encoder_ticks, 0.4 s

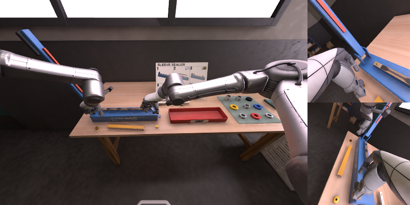R joints 88 50 -88 120 76 -37 20, 561 21 117, 2 2 -100, 26 97 2, 14, tips 16 29 122, 18 72 124, 7 47 79, -11 43 71. L joints 105 70 -112 115 -110 84 -44, 557 329 114, 9 -2 -100, -39 -92 -1, 15, tips 16 -29 122, 18 -73 123, 7 -47 80, -11 -43 71. Torso joints 702. Base. Head 0 40. Camera 141 1 550, 76 0 -65, 0 -100 0
3052,2618,1044,3418,2914,1622,2278,14,16,29,122,18,72,124,7,47,79,-11,43,71,3240,2840,778,3353,795,2999,1549,15,16,-29,122,18,-73,123,7,-47,80,-11,-43,71,702,0,0,2048,2048,2503

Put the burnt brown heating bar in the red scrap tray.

3006,2508,1093,3405,2593,1435,2743,14,16,30,122,17,72,124,7,47,80,-11,43,71,3247,2881,776,3425,618,2828,1419,15,16,-28,122,17,-73,123,7,-47,79,-11,-44,70,703,0,0,2048,2047,2503
